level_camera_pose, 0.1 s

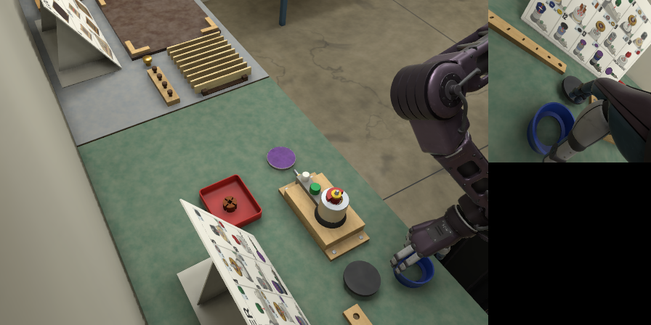R 363 799 381, 0 100 0, -97 0 -25, 81, tips 12 -11 103, 20 89 104, 5 89 106, -8 34 56, -18 33 50. Base. Camera 861, 0 78 63, 100 0 0
R591700345500600500403500475081t500500500i500500500m500500500r500500500l500500500 B500500500

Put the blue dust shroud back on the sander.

R590704345
